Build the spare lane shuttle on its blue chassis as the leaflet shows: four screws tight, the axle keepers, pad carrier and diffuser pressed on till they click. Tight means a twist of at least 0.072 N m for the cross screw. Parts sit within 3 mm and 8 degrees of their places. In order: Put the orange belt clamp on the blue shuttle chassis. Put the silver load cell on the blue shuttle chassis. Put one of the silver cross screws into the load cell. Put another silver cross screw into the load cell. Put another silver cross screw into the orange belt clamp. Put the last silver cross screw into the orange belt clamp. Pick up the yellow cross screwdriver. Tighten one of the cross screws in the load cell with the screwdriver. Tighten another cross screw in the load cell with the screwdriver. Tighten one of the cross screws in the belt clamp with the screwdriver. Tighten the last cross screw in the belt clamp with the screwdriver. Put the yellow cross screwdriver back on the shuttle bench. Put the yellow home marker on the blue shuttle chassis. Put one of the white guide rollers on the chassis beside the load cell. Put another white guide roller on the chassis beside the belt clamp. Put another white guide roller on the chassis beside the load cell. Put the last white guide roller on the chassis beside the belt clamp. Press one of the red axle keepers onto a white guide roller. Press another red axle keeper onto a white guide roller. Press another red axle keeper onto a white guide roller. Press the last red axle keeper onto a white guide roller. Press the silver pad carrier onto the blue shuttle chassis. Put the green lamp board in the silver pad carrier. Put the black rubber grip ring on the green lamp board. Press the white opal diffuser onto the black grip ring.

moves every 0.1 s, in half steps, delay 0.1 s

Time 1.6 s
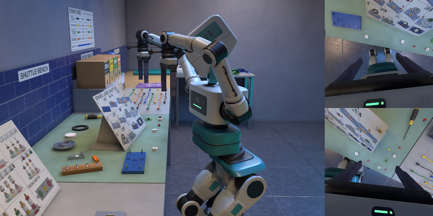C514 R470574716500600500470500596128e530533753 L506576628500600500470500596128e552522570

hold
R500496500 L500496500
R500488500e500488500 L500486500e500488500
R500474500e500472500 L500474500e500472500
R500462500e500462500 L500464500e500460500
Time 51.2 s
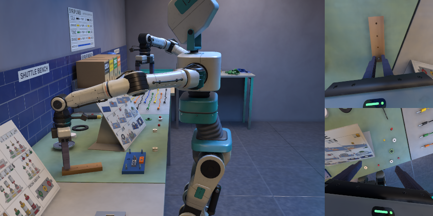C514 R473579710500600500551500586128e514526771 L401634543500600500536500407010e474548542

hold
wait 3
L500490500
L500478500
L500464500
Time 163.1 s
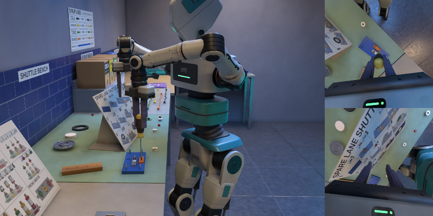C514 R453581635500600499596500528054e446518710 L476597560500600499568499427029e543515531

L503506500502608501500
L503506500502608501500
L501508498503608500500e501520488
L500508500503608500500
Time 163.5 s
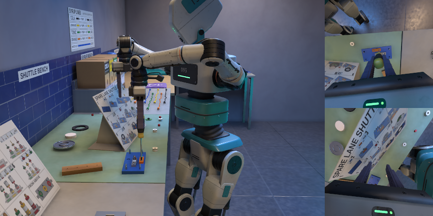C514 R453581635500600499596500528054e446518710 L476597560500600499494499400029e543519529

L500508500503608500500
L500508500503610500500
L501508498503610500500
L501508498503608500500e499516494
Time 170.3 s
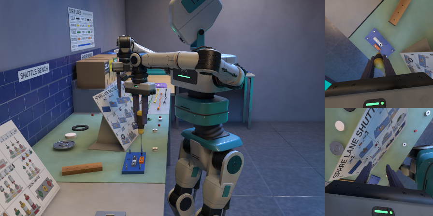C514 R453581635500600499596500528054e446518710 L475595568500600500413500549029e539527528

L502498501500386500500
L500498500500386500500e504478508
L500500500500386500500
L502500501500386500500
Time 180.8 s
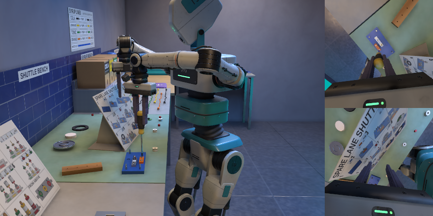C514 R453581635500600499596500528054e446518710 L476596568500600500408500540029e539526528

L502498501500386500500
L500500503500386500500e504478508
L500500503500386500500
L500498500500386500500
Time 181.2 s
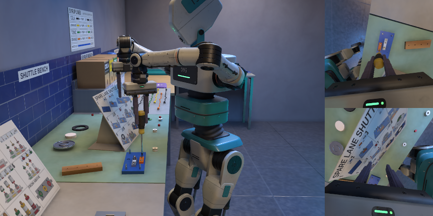C514 R453581635500600499596500528054e446518710 L476596568501600500410501456029e540521529

L500500500500386500500
L499500502500386500500e503474512
L499500502499386502500
L499498502499386502500
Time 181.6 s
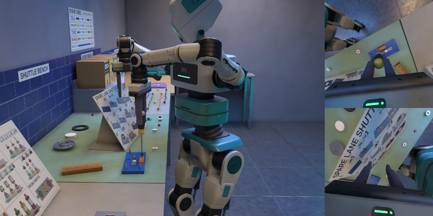C514 R453581635500600499596500528054e446518710 L476596568501600500476501403029e540517531

L500500500500388500500
L500500500500388500500e500470520
L499500502498386499500
L499498502498386499500
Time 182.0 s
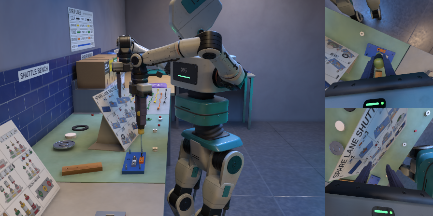C514 R453581635500600499596500528054e446518710 L476596568500600500557500418029e541511535

L498498499500386500500
L498498499500386500500
L500500500500394500500e501470526
L500508500500434500500
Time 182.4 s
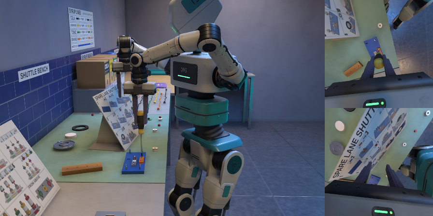C514 R453581635500600499596500528054e446518710 L475595568500600500600500491029e541506539

L500512500
L500510500500496500500
L500506500500500500500
hold
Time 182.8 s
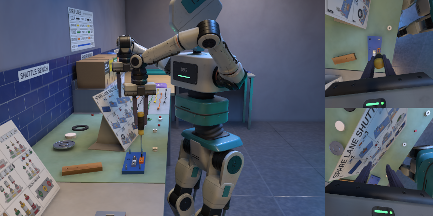C514 R453581635500600499596500528054e446518710 L475597568500600500598500520029e540503541

hold
L500506500500548500500
L502506501500596500500
L503506500500614500500
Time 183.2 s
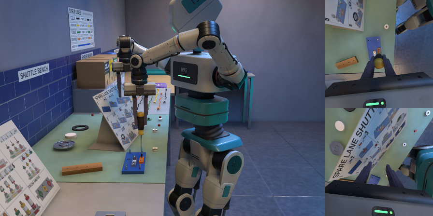C514 R453581635500600499596500528054e446518710 L475597569500600500600500497029e540504540

L501506498503616500500
L501506498503616500500e500530477
L503506500500616500500
L503506500500618500500
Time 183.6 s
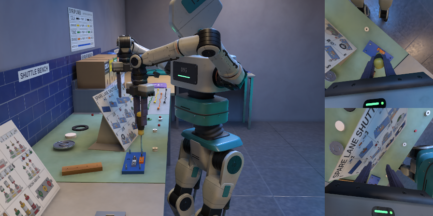C514 R453581635500600499596500528054e446518710 L476597569500600500563500422029e540510535

L501506498503618500500
L501506498503616500500e501528483
L501506498503616500500
L501506498500616500500
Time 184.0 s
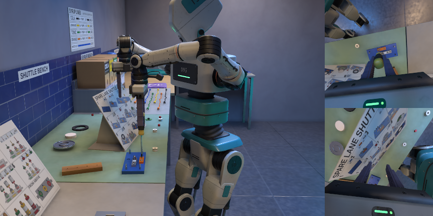C514 R453581635500600499596500528054e446518710 L476597568500600500481500402029e540516532

L501506498501616498500e500524487
L501506498503616500500
L501506498503616500500
L500506500501616498500e499522492
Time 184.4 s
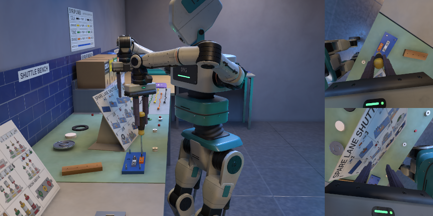C514 R453581635500600499596500528054e446518710 L476597568500600500413500450029e540521530

L500506500501616498500
L500506500501616498500
L501506498501616498500e498518493
L501506498501616498500
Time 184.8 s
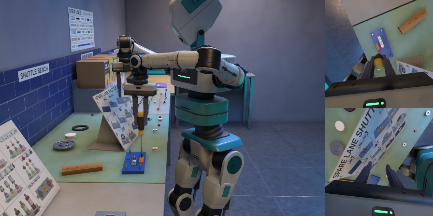C514 R453581635500600499596500528054e446518710 L475597568500600499406500534029e539525528

L500506500501616498500
L500504500501616498500
L500504500501608498500e497514498
L503498500501568498500
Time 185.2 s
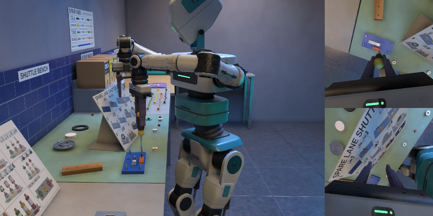C514 R453581635500600499596500528054e446518710 L475597568500600500463500593029e538529527

L503492500500518500500
L503490500500458500500
L501494498501410498500
L500500500501390498500e501482506
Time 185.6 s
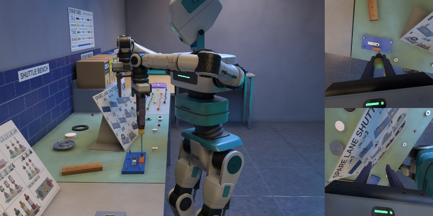C514 R453581635500600499596500528054e446518710 L476595568500600500459500591029e539529527

L500500500500388500500
L500498500499388502500
L502498501500386500500
L502500501500386500500e504478508
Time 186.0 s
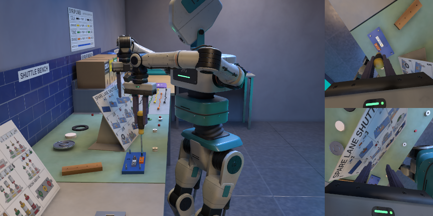C514 R453581635500600499596500528054e446518710 L476596568500600500404500529029e539525528

L502500501500386500500
L502498501500386500500
L502498501500386500500
L500500503500386500500e503476510
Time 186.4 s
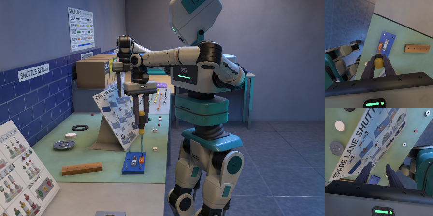C514 R453581635500600499596500528054e446518710 L476595568500600500416500446029e540521529

L499500502500386500500
L499500502500386500500
L500500500500386500500e502474514
L499500502500386500500
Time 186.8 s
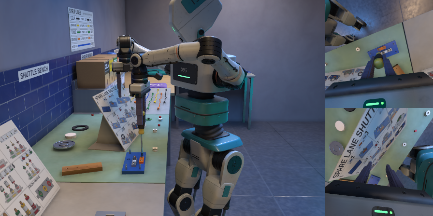C514 R453581635500600499596500528054e446518710 L476596568500600500486500401029e540517531

L499498502500386500500
L500498500498386499500
L498498499498388499500e500470523
L497500500500388500500
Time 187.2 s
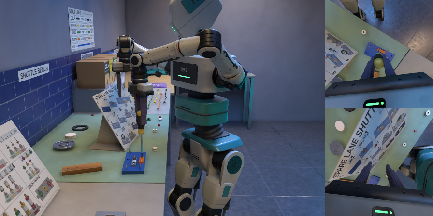C514 R453581635500600499596500528054e446518710 L476596569501600500566500425029e541511535

L497500500499386502500
L498498499498386499500
L500500500500394500500
L500508500500434500500e498496503
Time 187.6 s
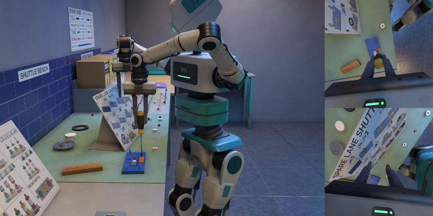C514 R453581635500600499596500528054e446518710 L475596568500600500600500501029e541505540

L500512500e494512491
L501510498500496500500
L500506500500500500500
hold
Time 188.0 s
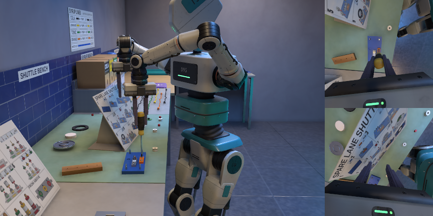C514 R453581635500600499596500528054e446518710 L475597568500600500598500521029e540505540

hold
L502506501500548500500
L503506500500596500500
L503506500500614500500
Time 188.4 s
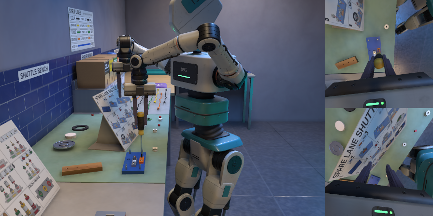C514 R453581635500600499596500528054e446518710 L475597569500600499600500497029e540506539

L501506498501616498500
L501506498501618498500
L503506500502616501500e501526483
L503506500502616501500
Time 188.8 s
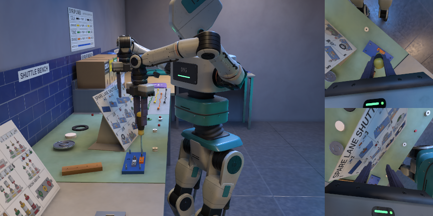C514 R453581635500600499596500528054e446518710 L476597569500600500562499422029e540513534

L501506498500616500500
L501506498501616498500
L501506498503616500500e500524487
L501506498503618500500
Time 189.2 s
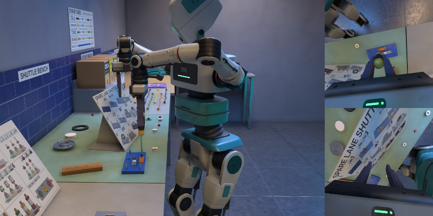C514 R453581635500600499596500528054e446518710 L476597568500600499482499402029e540518531

L502506501501618498500
L500506500501616498500
L501506498503616500500e500522490
L501506498503616500500
